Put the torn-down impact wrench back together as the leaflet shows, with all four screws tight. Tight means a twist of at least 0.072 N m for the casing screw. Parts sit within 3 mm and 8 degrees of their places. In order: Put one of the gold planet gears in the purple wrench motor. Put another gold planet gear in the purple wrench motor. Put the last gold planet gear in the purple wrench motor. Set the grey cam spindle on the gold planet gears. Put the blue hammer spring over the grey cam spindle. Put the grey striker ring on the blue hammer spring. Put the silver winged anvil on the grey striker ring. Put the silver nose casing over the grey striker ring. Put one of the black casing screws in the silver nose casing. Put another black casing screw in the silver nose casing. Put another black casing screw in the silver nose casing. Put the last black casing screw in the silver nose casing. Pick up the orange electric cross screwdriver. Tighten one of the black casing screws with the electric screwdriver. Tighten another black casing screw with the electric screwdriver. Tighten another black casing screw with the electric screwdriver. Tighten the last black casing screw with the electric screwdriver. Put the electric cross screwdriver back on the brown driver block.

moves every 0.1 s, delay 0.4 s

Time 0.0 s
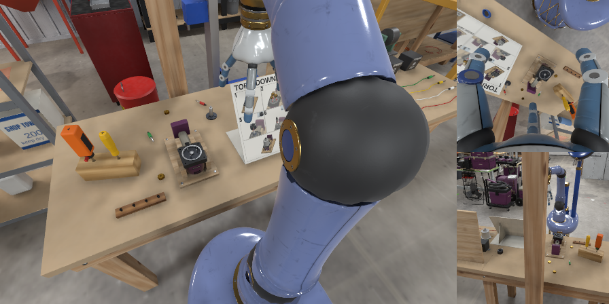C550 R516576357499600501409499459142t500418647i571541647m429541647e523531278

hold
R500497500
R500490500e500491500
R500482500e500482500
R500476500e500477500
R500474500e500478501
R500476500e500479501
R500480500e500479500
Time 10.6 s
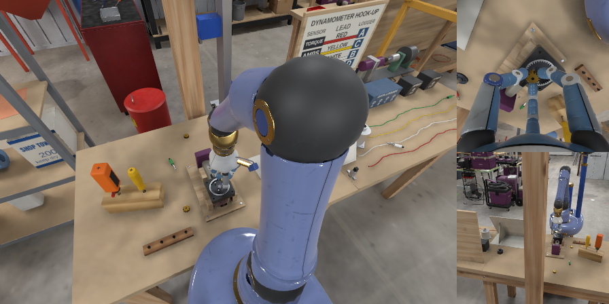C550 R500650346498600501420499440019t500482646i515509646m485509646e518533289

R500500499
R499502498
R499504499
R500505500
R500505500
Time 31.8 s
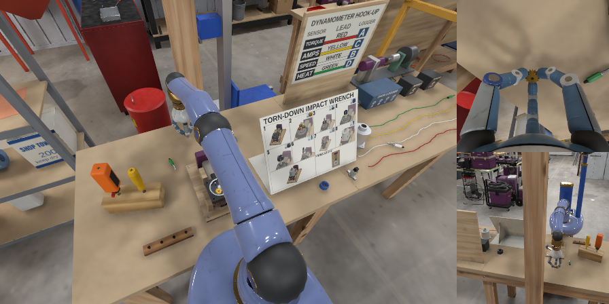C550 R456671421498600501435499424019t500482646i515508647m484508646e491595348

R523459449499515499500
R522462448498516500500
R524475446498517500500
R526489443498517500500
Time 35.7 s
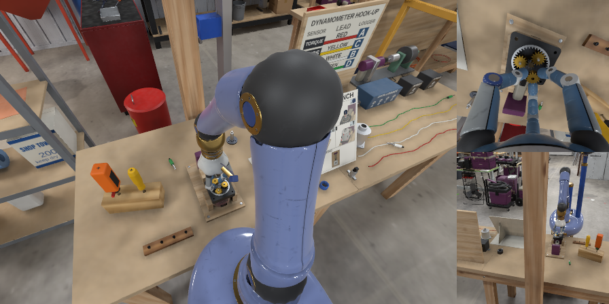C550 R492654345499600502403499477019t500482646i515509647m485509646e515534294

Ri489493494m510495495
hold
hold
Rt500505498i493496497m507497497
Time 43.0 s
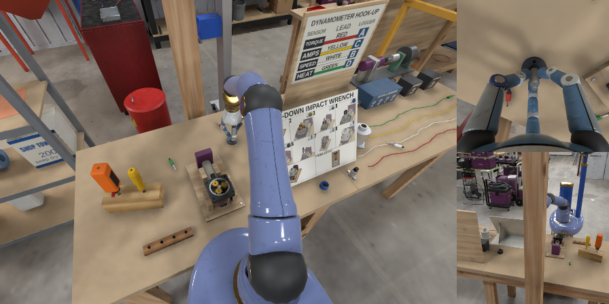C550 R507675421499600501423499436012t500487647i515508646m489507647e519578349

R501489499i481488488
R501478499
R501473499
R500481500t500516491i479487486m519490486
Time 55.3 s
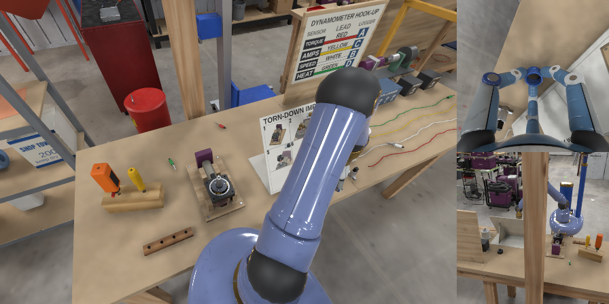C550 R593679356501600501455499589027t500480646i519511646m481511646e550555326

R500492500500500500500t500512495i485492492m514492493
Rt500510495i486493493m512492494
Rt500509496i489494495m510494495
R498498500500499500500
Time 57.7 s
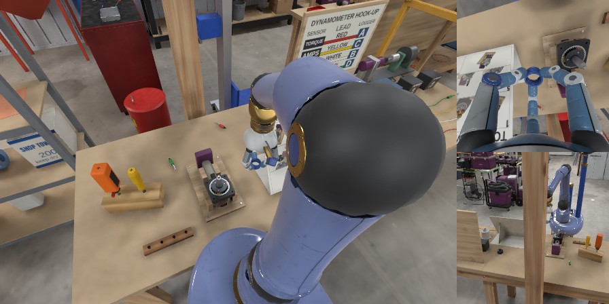C550 R520631346500600502404500527025t500481646i519511646m481510646e524531276

R484508498
R494510500t500510496i487493494m513493494
R499508500t500508497i489494495m511495495
hold
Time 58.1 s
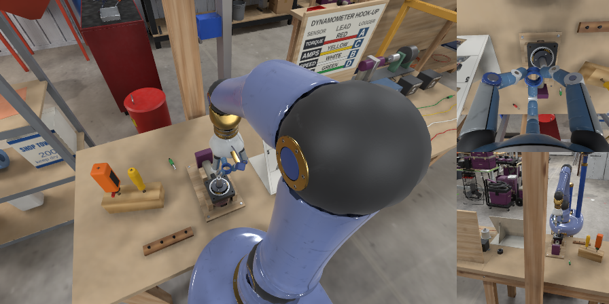C550 R500632343500600502401500511025t500481646i519511646m481510646e522531277

hold
hold
R500501500
R499503500
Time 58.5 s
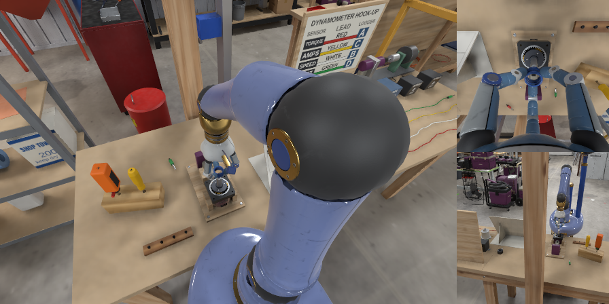C550 R496635342500600502400499509026t500480646i519511646m481511646e520531279

R499511500
R499520500
R500524499
R501523499t500510496i487494494m512493495
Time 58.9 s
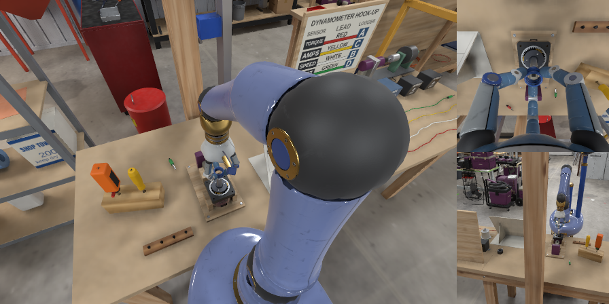C550 R496636342499600502400499509026t500480646i519511646m481511646e520531279

R501517499t500511495i485493493m514492493
R500512500t500513494i484492492m515491492
Rt500510495i487493493m513492493
R500501500t500508497i489494495m511494495
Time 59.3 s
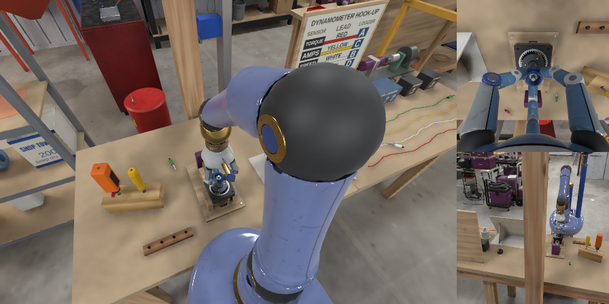C550 R495644342499600501400499509026t500480646i519511646m481511646e519532284

hold
hold
R500500500
R500501500
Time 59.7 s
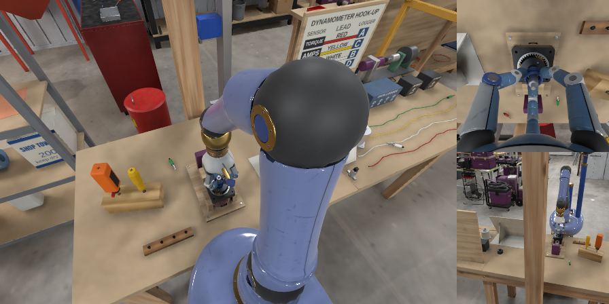C550 R495648342499600502400499509026t500481646i518511646m481511646e518533287

R500502500
R500503500
R500504500
R500505500
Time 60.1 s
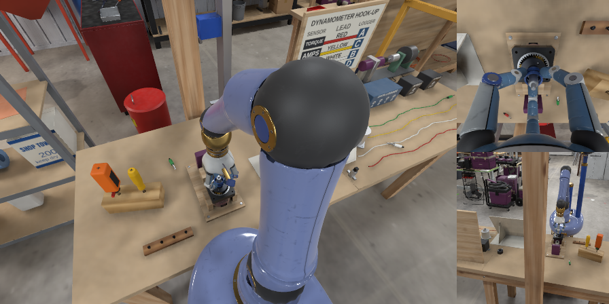C550 R496649342499600502400499509026t500480646i519511646m481511646e518532287

R500506500
R500506500
R500505500
hold
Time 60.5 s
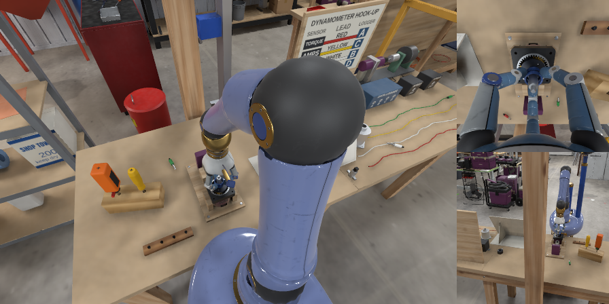C550 R495650342499600502400499509026t500480646i519511646m481511646e517533288

R500499500t500510496i487493494m513493494
hold
R500500500
hold
hold
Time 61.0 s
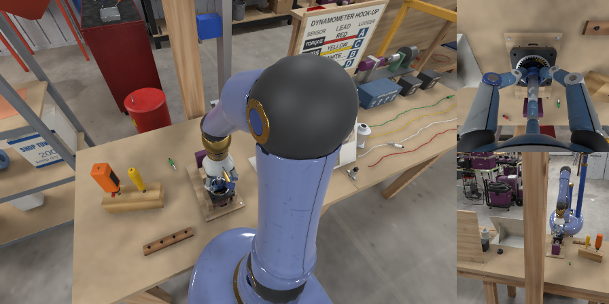C550 R495652342499600502400499509026t500480646i519511646m481511646e517533290

hold
Rt500506498i493496497m507496497
Rt500501500i499499500m501499500
Rt500499500i501500500m499500500
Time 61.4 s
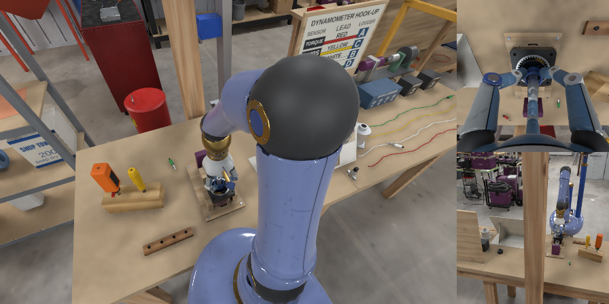C550 R495652342499600502400499509025t500481646i518511646m481510646e517533289

Ri501500500m499500500
Rt500498499i501501499m499501499
Rt500498499i502501499m498501499
Rt500491500i506503500m494504500
Rt500493500
Ri504502501m497502501
hold
R500499500
R500496500
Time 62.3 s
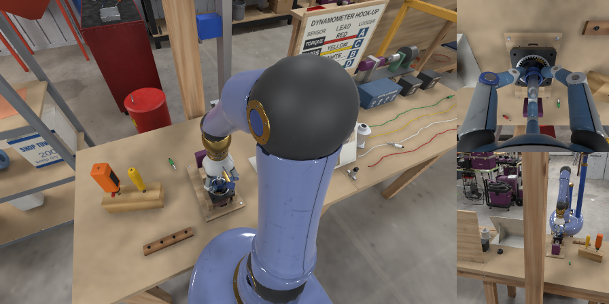C550 R495652342499600502400499509034t500476646i522513646m478512646e517533289

R500490500
R500481500
R500479500
R500488500
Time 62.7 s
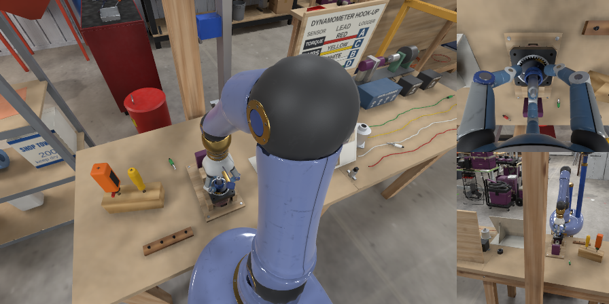C550 R495652342499600502400499509043t500471646i526515647m475514647e517533289

hold
hold
hold
R500487500
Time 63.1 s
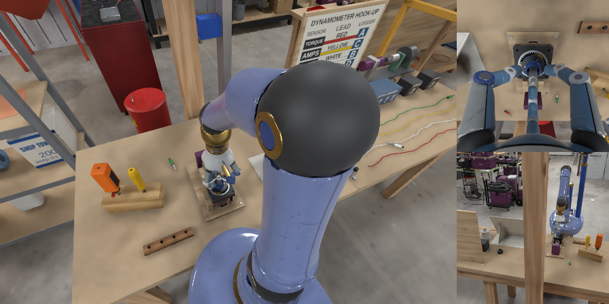C550 R495645342499600502400499509043t500471646i526515647m475514647e519532285

R500473502t500497500i502501500m497502500
R501465511t500491500i507504500m492505500
R502465525t500489500i509505500m491506500
R505476544
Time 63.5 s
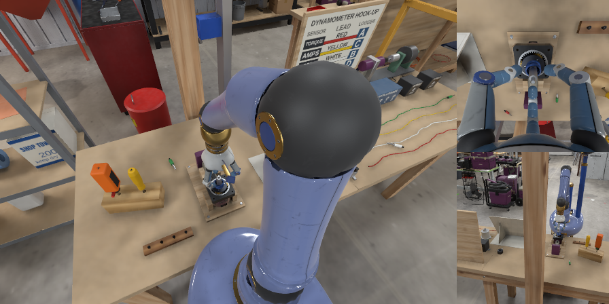C550 R495644342499600502400499509043t500471646i526515647m475514647e519532284

R507488557m496502500
R508494564
R507495566
R507495565
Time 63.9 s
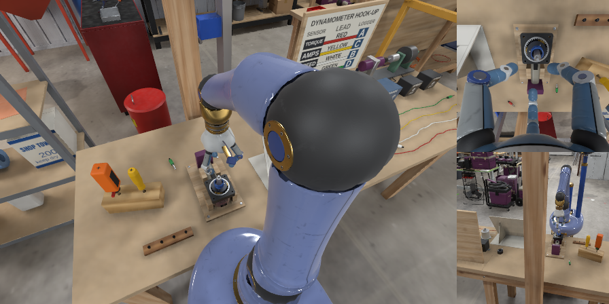C550 R496630349499600502400499509059t500462646i532519647m468519647e520532281

R507496562
R507496557
R506495550
R505495539
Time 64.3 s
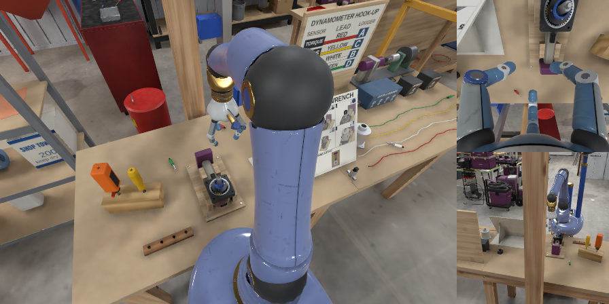C550 R499627375499600501400499509064t500459646i535520647m465520647e516536301

R504496528
R502498515
hold
R500500501
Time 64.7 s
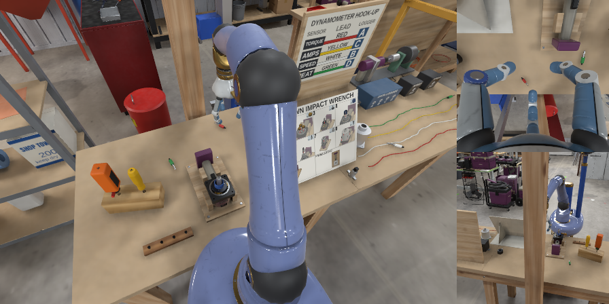C550 R502625397499600501400499509064t500459646i535520647m465520647e514546319

hold
hold
B500496500
B499488500
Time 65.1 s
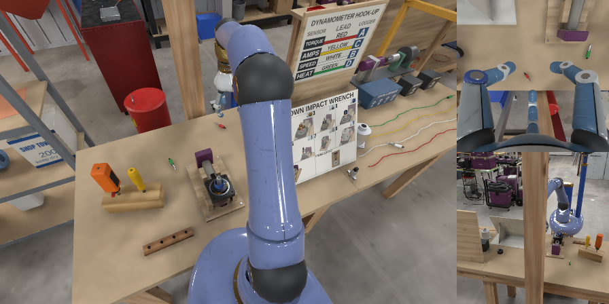C550 R502624403499600501400499509064t500459646i535520647m465520647e514550325

B497479500
B496472500
B495465500
B495458499
B494453499
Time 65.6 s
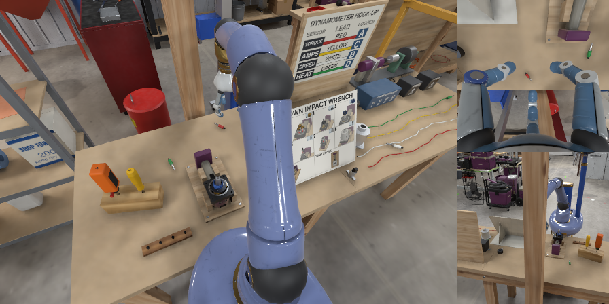C550 R503624403500600502400499509064t500459646i535520647m465520647e515550326

B494449499
B493447500
B493446500
B493447499
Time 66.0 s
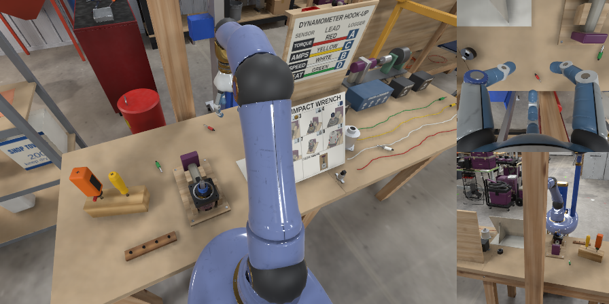C550 R502624403500600502400499509064t500459646i535520647m465520647e514550325

B494448499
B494452499
B495457500
B495464500
